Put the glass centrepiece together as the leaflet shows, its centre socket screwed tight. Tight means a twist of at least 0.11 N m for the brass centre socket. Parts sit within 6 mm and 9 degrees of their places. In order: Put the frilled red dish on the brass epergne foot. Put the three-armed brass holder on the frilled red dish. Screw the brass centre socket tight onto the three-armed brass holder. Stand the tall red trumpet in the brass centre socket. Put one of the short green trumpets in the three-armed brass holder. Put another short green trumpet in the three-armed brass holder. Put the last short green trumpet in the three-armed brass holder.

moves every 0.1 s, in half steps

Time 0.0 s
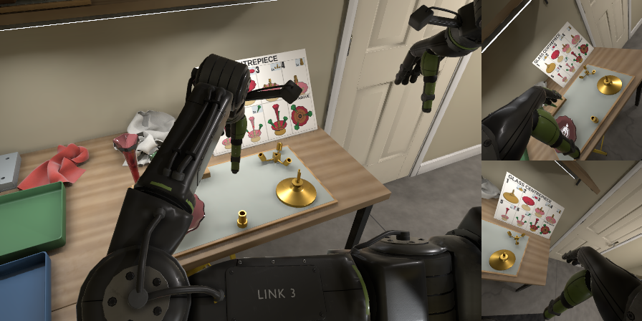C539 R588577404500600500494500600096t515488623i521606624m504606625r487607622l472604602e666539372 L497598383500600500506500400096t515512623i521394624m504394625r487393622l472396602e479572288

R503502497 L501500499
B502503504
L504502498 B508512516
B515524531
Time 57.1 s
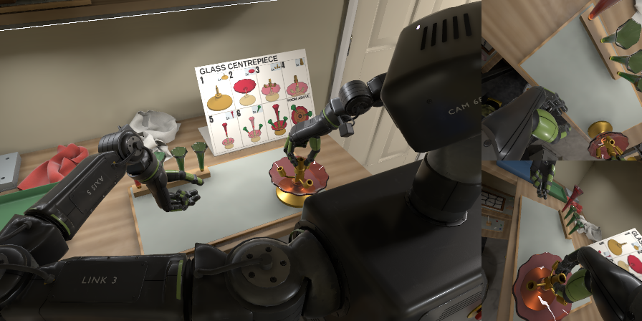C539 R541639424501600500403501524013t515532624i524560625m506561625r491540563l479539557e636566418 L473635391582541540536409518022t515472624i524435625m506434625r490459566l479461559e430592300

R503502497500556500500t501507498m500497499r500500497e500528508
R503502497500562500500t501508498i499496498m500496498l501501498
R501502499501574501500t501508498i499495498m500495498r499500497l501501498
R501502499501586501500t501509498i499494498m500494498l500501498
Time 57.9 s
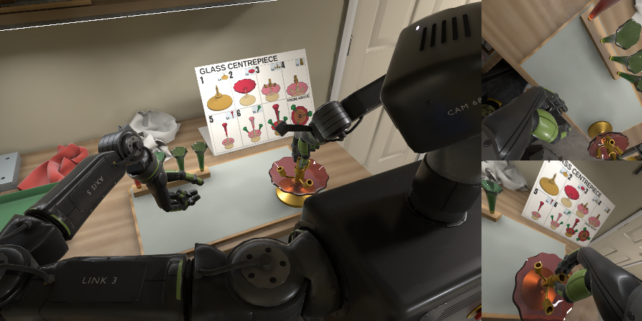C539 R540639424499600500496500600012t515533624i524559625m506561625r490541557l478541552e614568423 L473635391582541540536409518022t515472624i524435625m506434625r490459566l479461559e430592301

R503502497500610497500e394496497
R503502497499610499500r500501499e403478484
R506502497500612500500e414466475
R506502497500612500500
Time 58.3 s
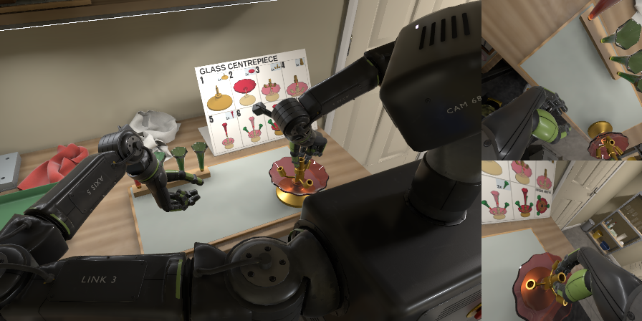C539 R540639424500600501571500570012t516533623i524560625m506560625r490542556l478542551e593565421 L473635391582541540536409518022t515472624i524435625m506434625r490459566l479461559e430592300

R506502497500610500500e450514492
R506502497499610499500
R503502497497610500500
R503502497499610501500t498509497m500496498r499501500
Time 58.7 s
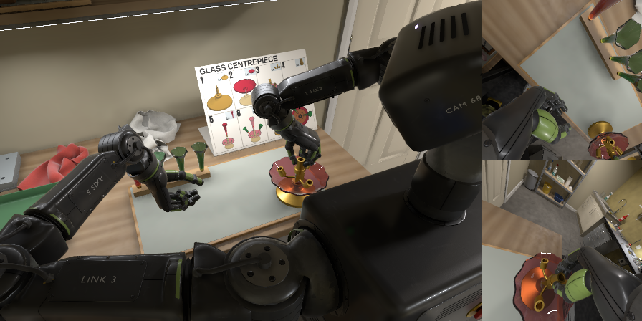C539 R540640424500600500600500505012t517532624i524560625m506560625r490542556l478542551e585569420 L473635391582541540536409518022t515472624i524435625m506434625r490459566l479461559e430592300

R504502496500610500500
R504502496500610500500
R503502497500610503500e534512513
R503502497500612503500
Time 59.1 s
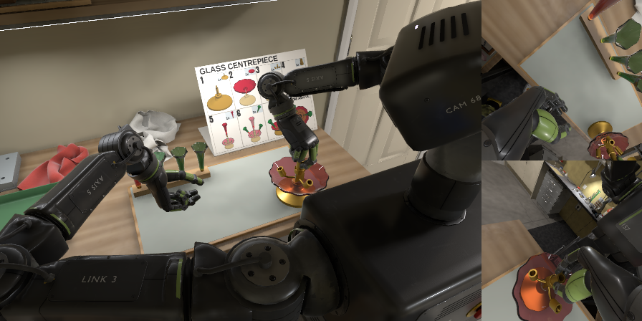C539 R540640424501600500563500423012t516532624i523559625m506559624r490543556l478542551e589574422 L473635391582541540536409518022t515472624i524435625m506434625r490459566l479461559e430592300

R501500496500610503500
R501502496500610503500
R501502499500612503500
R501500499500610503500t499511497i499496499m500498499
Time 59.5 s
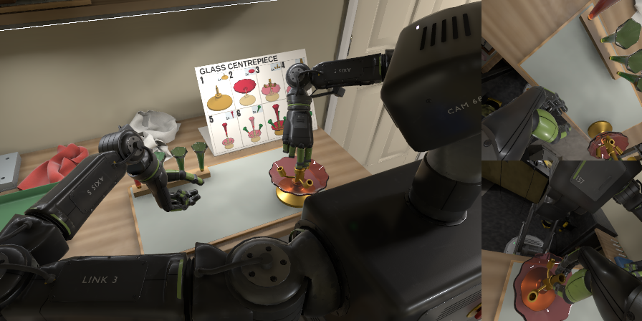C539 R541640424501600500485500401012t515531624i523558625m506559624r490543556l478542551e605574425 L473635391582541540536409518022t515472624i524435625m506434625r490459566l479461559e430592300

R501500499500608503500t500509498i500497499m500499500
R501500499499610501500t500507498i500498499m500499500
R501500499500612500500
R500500497501610501500
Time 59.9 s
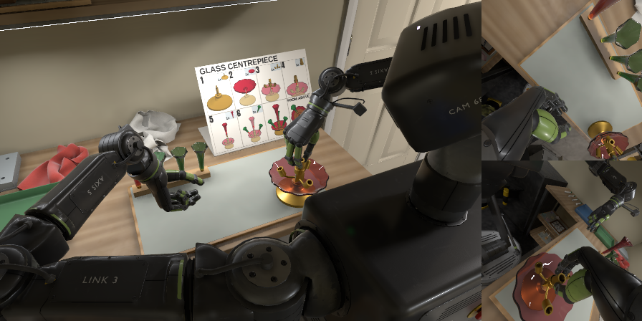C539 R541640424501600500417501444013t514532623i524559625m506561625r490543556l478542551e625569422 L473635391582541540536409518022t515472624i524435625m506434625r490459566l479461559e430592300

R500500497500552503500t501503500i499498500m500499500
R501500499500462503500t500499500i500500501m500499500
R500502500500408500500t501498500i500502500m500502500
R501502499500390500500t500496500i500504500m500504500
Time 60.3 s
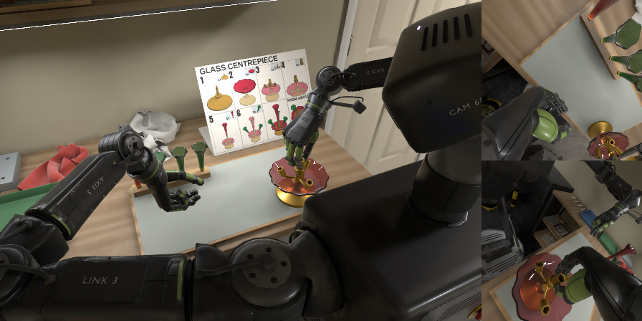C539 R540639424500600500437500422016t514529624i524560625m506562625r490543556l478542551e623571423 L473635391582541540536409518022t515472624i524435625m506434625r490459566l479461559e430592300

R503502497500390500500t500488500i501514500m500514500r500499502l500499501
R503502497500390500500t501489500i500513500m500512500r500497504l501497503e398514509
R501502499501390499500t501494500i500509500r500498506l501498505
R501502499501390499500r500499505
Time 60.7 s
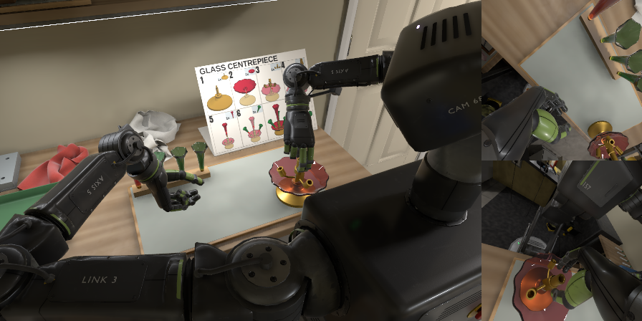C539 R540640424499600500516500401040t515519624i524573625m506574625r490540561l479539555e604575425 L473635391582541540537409518022t515472624i524435625m506434625r490459566l479461559e430592300

R501502499501392499500r500500504l500500502
R501502499501390499500l500500502
R501502499501390499500r500500502
R503502500501388499500r500500502l501500502e453480483
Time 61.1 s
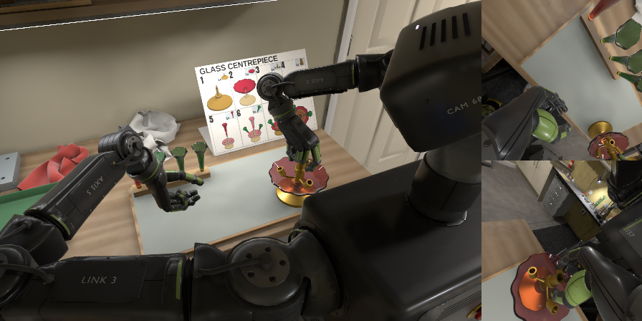C539 R540640423499600499577500436040t515519624i524574625m506575625r490540564l478539558e589576423 L473635391582541540536409518022t515472624i524435625m506434625r490459566l479461559e430592300

R503500500503390500500e465456479
R503500500503390500500l500500501
R503500500501390499500l500500501e497460486
R503500500500392500500
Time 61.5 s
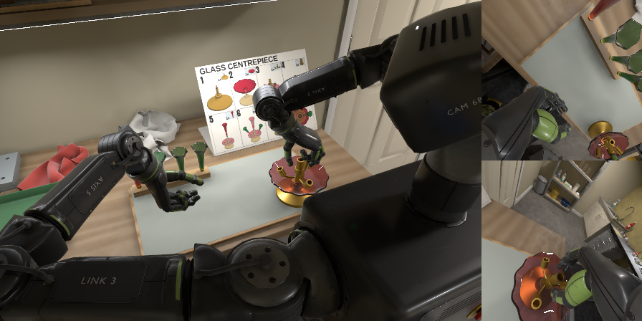C539 R540639423500600500597500524040t515519624i524574625m506575625r490540566l478539559e585567419 L473635391582541540536409518022t515472624i524435625m506434625r490459566l479461559e430592300

R503500500500392500500
R503502500500390500500
R503502500501392501500
R503502500501392501500
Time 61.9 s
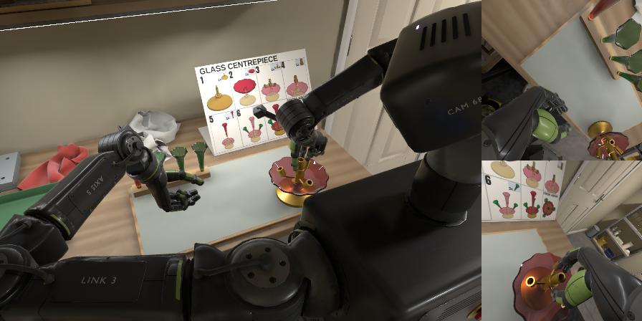C539 R540640424500600500548500588040t515519624i524574625m506575625r490540566l479539560e594562420 L473635391582541540536409518022t515472624i524435625m506434625r490459566l479461559e430592301

R503500497500392500500
R503500497500390500500
R503502500500392500500
R504502501500390500500
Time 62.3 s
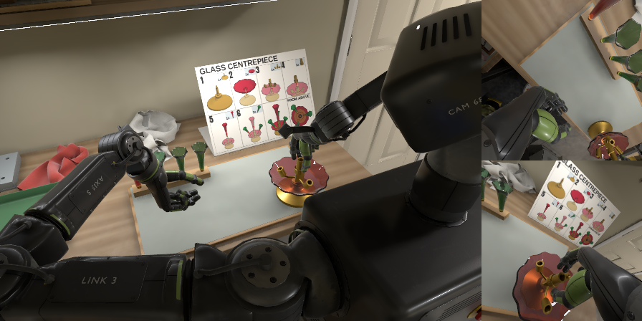C539 R540640424501600500467500594040t515519624i524574625m506575625r490540566l479539560e613562421 L473635391582541540536409518022t515472624i524435625m506434625r490459566l479461559e430592301

R504502501499396501500
R503500500500406503500
R503502500499414501500e563506485
R501502501499428501500
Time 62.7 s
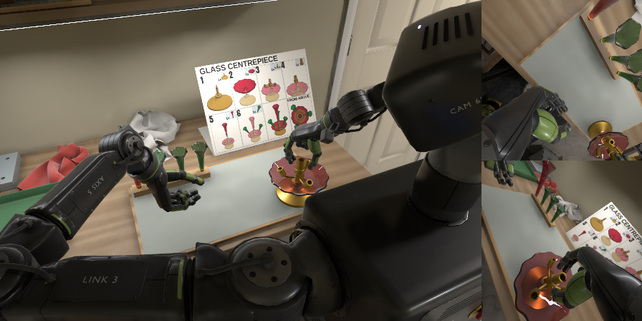C539 R541640423501600500414501551040t515519624i524574625m506575625r490540566l479539560e632565419 L473635391582541540536409518022t515472624i524435625m506434625r490459566l479461559e430592300

R500500500499438501500
R501500501499442501500
R500510503500452503500t500504500i500496500m500495500
R501530501500476503500
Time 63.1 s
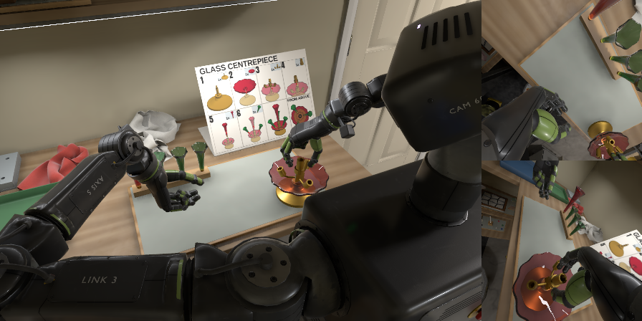C539 R540641424500600500401500515035t515521624i524572625m506572625r490540566l479539560e636567418 L473635391582541540536409518022t515472624i524435625m506434625r490459566l479461559e430592300

R503536500t500504500i500495500m500495500
R503524500t500503500i500496500m500495500
R501510499t500503500i500496500m500495500
Rt500503500i500495500m500495500
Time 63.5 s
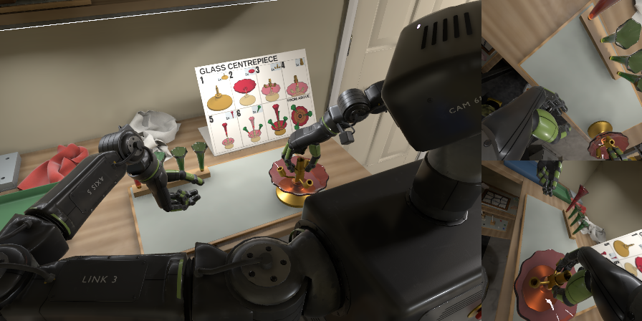C539 R540645424500600500401500514026t515525624i524566625m506566625r490540566l479539560e635569420 L473635391582541540536409518022t515472624i524435625m506434625r490459566l479461559e430592300

Rt500503500i500495500m500495500
Rt500503500i500495500m500499500
Rt500499500i499500500m500499499
R504502498501510499500t501506499i499498499m500496498r500500499l500500499e503504500
R503502497500532497500t501514497i499494498m500492497r500500497l501500497e504520504
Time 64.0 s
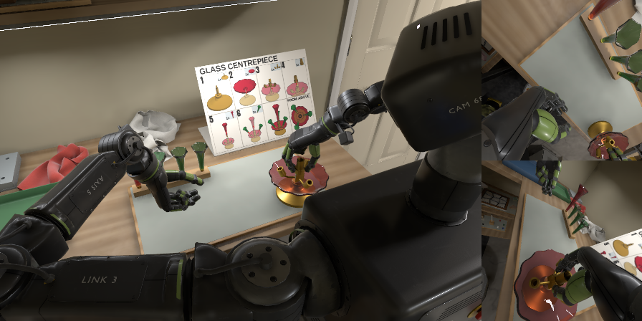C539 R540645424500600500401500517023t515526624i524564625m506565625r490540566l478539559e635570420 L473635391582541540536409518022t515472624i524435625m506434625r490459566l479461559e430592300

R503502497499552499500t502520494i499489497m500489496e506538508
R501502499500558500500m500488495r500500497l501501497e498540511
R501502499501570501500t502519494i498489497m499487495r500500497l501501497
R501502499501584501500
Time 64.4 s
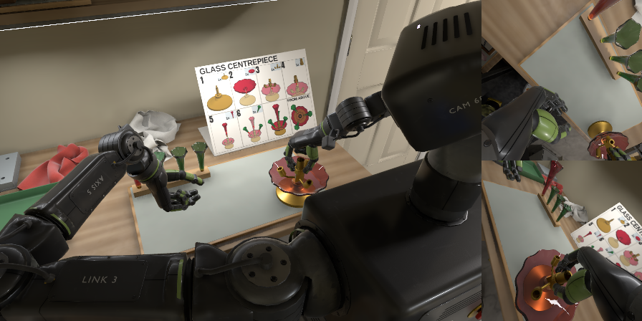C539 R540645424500600500418500557019t515529624i524563625m507564625r490540562l479540555e634577422 L473635391582541540536409518022t515472624i524435625m506434625r490459566l479461559e430592300

R501502499500594500500r500500497l500500498e430496519
R504502498500602500500t502519494l500500498
R504502498500608500500r500501497l500500498
R506502497499610499500
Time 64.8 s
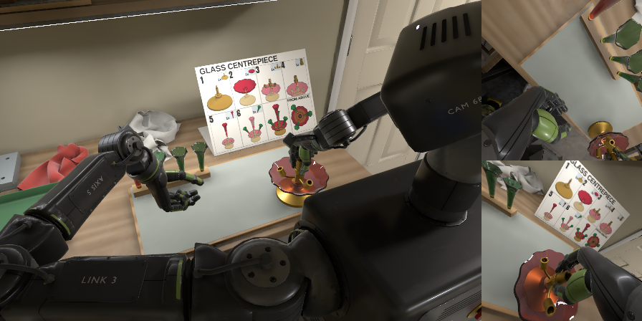C539 R540645424499600500479500598019t515529624i524562625m506564625r490540559l479540553e616577426 L473635391582541540536409518022t515472624i524435625m506434625r490459566l479461559e430592300

R504502496500608497500e395496501
R504502496500608497500r500501498l500501499e393464485
R504502496500608497500e403436472
R504500496499608499500e421456473
